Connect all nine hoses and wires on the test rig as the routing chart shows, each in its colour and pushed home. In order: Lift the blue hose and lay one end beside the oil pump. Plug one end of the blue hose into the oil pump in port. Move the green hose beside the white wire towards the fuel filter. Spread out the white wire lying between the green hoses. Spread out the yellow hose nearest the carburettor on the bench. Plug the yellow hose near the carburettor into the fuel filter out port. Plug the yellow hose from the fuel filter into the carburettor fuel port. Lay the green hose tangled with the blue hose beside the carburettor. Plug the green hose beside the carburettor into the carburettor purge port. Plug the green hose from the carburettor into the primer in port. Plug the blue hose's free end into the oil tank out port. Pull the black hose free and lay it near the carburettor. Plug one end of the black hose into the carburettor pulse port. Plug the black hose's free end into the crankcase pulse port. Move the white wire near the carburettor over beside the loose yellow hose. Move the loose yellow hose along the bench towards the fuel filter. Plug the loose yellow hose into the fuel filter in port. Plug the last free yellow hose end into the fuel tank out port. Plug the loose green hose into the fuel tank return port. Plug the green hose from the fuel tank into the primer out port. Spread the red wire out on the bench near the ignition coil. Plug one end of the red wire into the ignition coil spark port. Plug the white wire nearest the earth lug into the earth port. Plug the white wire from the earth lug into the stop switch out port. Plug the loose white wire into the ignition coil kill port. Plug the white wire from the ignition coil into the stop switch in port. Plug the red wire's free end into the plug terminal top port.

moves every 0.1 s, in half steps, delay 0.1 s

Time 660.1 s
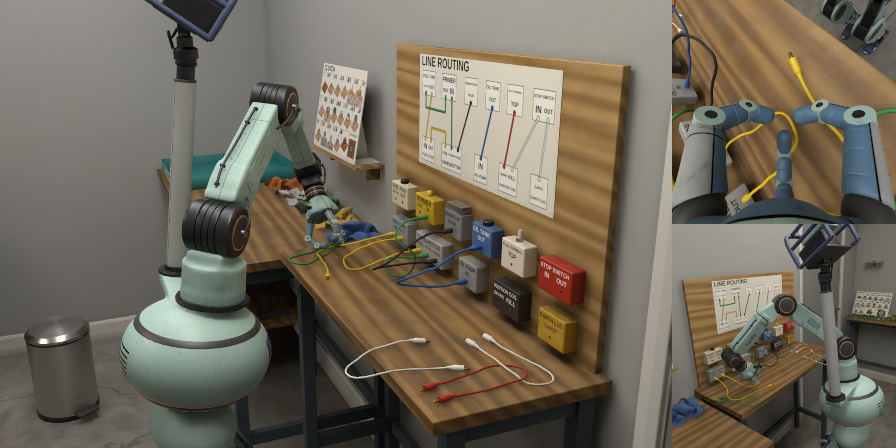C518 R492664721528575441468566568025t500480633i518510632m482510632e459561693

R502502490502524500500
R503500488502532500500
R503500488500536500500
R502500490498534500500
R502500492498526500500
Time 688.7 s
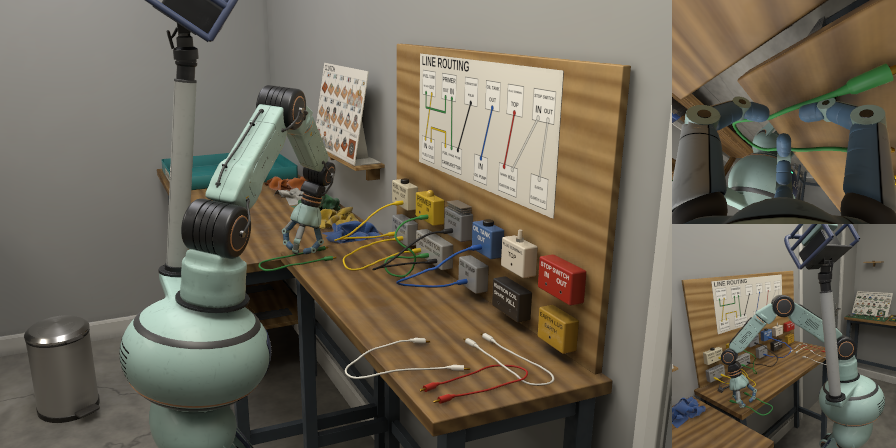C518 R465678750471595488577515438037t500474633i523513633m477513633e463563693

R513460499504514493500t500504499i496498498m504498498
R523456499506526485500t500501500i499500500m501500500
R530458503505536481500t500503499i496497498m504497498
R535460508506542477500t500499500i501500501m499500501
R538460511502544474500i500500501m500500501
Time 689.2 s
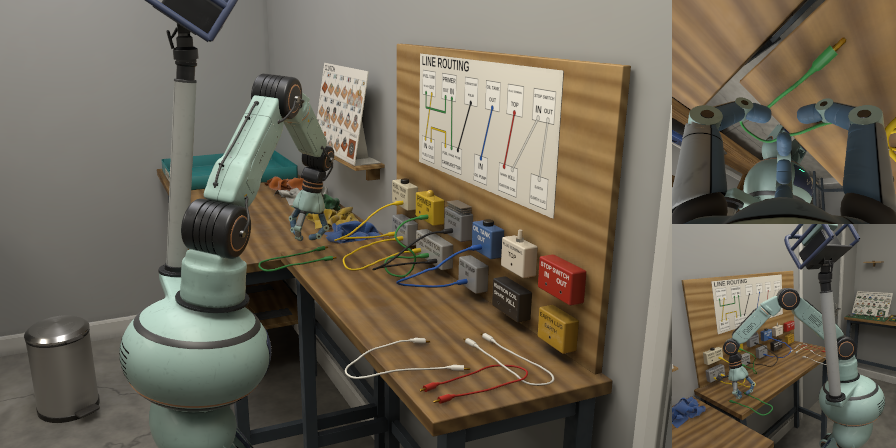C518 R470668750479598495566511425032t500476632i521512632m479512632e461555687

R536462511500544475500t500499501m499501501
R529470507499538479500
R521478505500528484500
R512488503
R504496501499504498500
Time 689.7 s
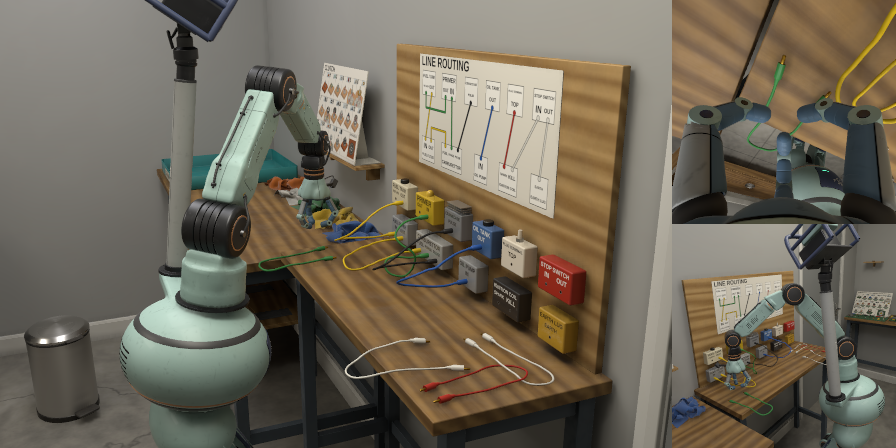C518 R479659752499600501535501406032t500476633i521512633m479512633e458550682

hold
hold
hold
R501500502500492500500
R503500505500484500500
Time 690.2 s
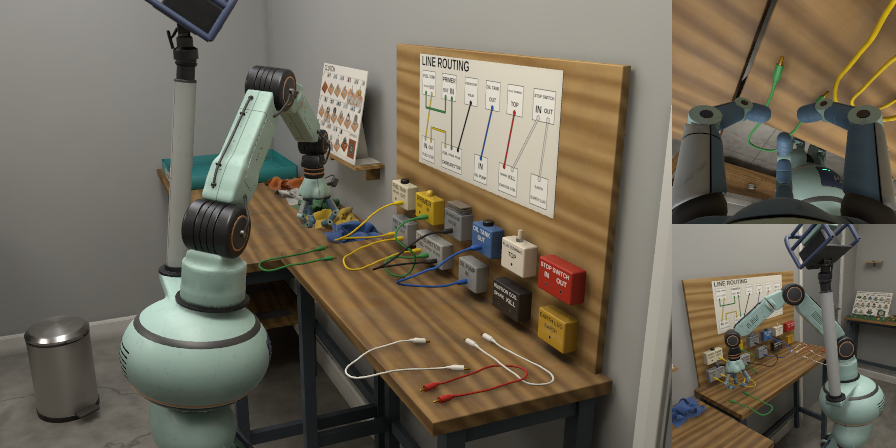C518 R479659753499600500535500406032t500476633i521512633m479512633e458550682

R504500507500476500500
R504500507500472500500
R505500505500476500500
R503500505500484500500
R501500502500490500500
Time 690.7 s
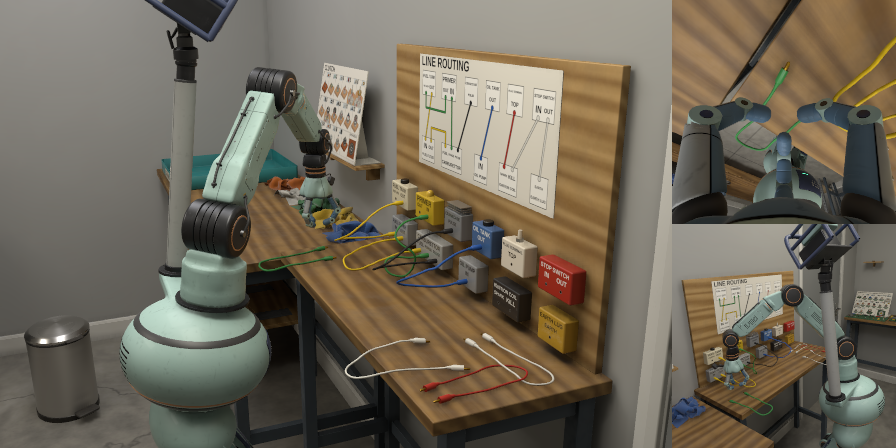C518 R480659754499600500553500415032t500476633i521512633m479512633e459551683

hold
hold
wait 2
R501512504
R504526507500502498500
R507544512500504498500
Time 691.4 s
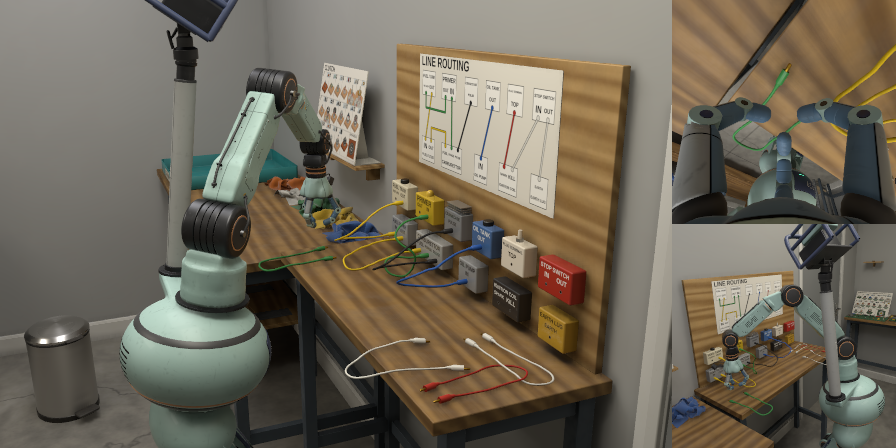C518 R481660755499600500556500417032t500476633i521512633m479512633e459552684

R509556514500504500500
R508560516502504500500
R507558514
R504548507
R501536502
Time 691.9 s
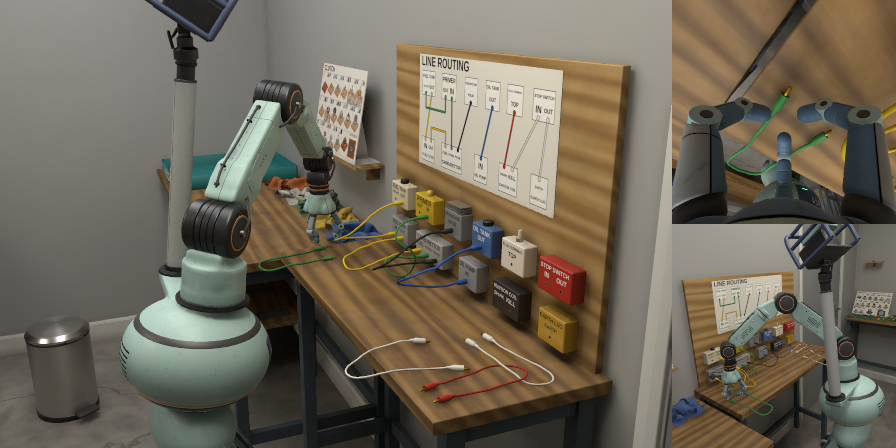C518 R483673758500600500554500416032t500476633i521512633m479512633e462560691

R500526500500502500500
R500520500
R500512502
R500504500
hold
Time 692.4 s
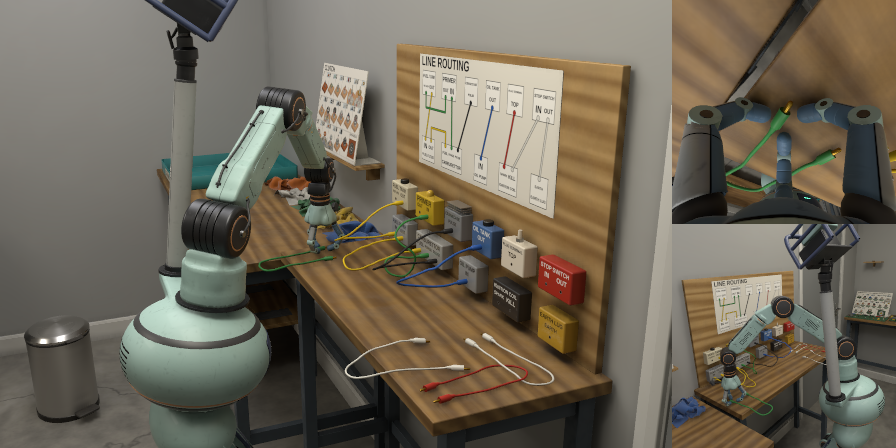C518 R483681759500600500553500415032t500476633i521512633m479512633e463564694

hold
Rt500507500i495497500m505497500
Rt500502499i498499499m501499499
Rt500504498i495497497m505497497
Rt500504500i496497500m504497500
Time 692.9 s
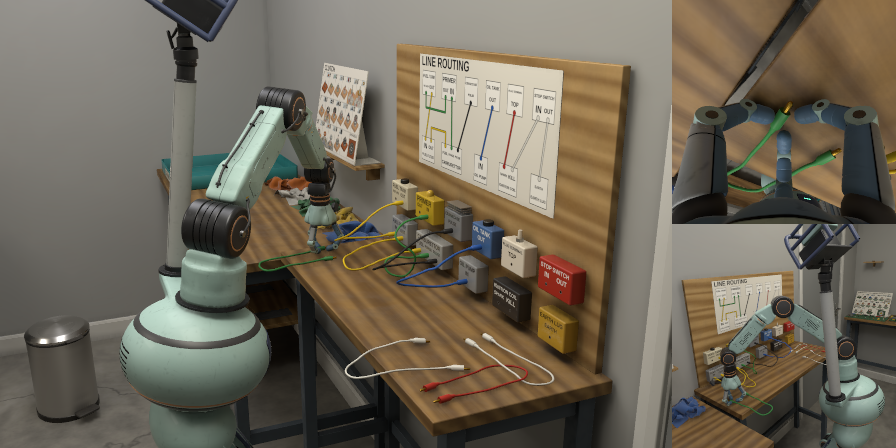C518 R483681759500600500553500415026t500479632i518511632m482511632e463564694

Rt500508501i497498501m503498501
Rt500503501i497498502m503499502
Rt500498500i499499500m504498500
Rt500500499m501500499
Rt500504497i495497496m504497496
